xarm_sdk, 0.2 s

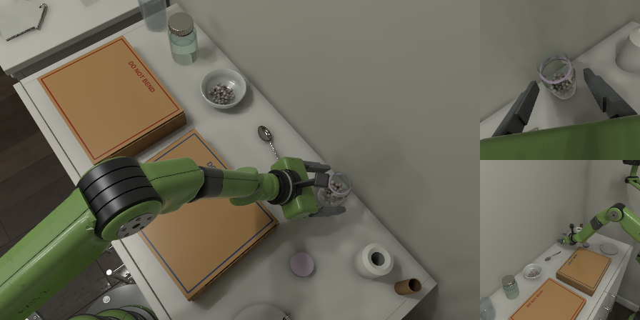R 381 -526 49, 29 -78 -56, -94 -35 0, 83. Camera 90 -343 758, 42 2 -91, 13 -99 4
arm.set_servo_cartesian([380.7, -526.0, 48.5, -179.8, -56.1, -69.5])
arm.set_gripper_position(680)

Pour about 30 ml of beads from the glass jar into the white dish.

arm.set_servo_cartesian([370.2, -501.2, 70.5, -179.8, -56.1, -69.0])
arm.set_gripper_position(722)
